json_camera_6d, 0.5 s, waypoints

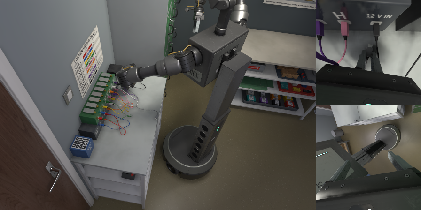R 270 -536 1579, -12 95 29, 1 -29 96, 110. L -265 -136 1808, -43 44 79, 39 -70 60, 16. Base. Camera 1348, 5 -63 -77
{"right": {"position": [0.270, -0.536, 1.579], "rotation": [-0.993, -0.118, -0.030, 0.006, -0.295, 0.956], "gripper": 0.110}, "left": {"position": [-0.265, -0.136, 1.808], "rotation": [-0.814, -0.565, -0.133, 0.388, -0.700, 0.600], "gripper": 0.016}, "base": [0.000, 0.000, 0.000]}

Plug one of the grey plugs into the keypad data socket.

{"right": {"position": [0.270, -0.536, 1.578], "rotation": [-0.993, -0.118, -0.031, 0.006, -0.295, 0.955], "gripper": 0.110}, "left": {"position": [-0.169, -0.169, 1.686], "rotation": [-0.638, -0.767, -0.065, 0.659, -0.587, 0.471], "gripper": 0.000}, "base": [0.000, 0.000, 0.000]}
